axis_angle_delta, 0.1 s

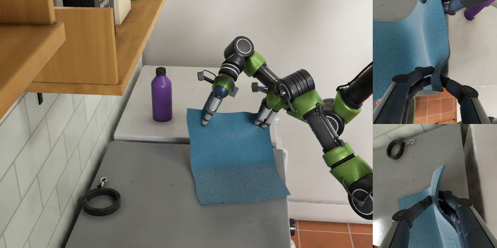R 657 -226 141, 42 25 -87, 3 -96 -26, 0, tips 0 -10 147, 12 7 148, -12 7 148. L 496 -243 141, 43 -26 -87, -6 -96 26, 0, tips 0 6 143, 12 -9 145, -12 -10 145. Camera 545 1277 970, 10 -87 -49, -99 -11 -1

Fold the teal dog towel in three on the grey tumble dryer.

right position: -0.3 1.2 -1.4; rotation: 0.22 0.17 0.96 7.9; thumb: 0.0 1.7 -0.8; index: 0.0 -1.3 -0.6; middle: 0.0 -1.3 -0.6
left position: 0.0 0.1 -1.6; rotation: -0.74 0.58 -0.34 6.7; thumb: 0.0 -0.7 -0.3; index: 0.0 0.7 -0.3; middle: 0.0 0.8 -0.3
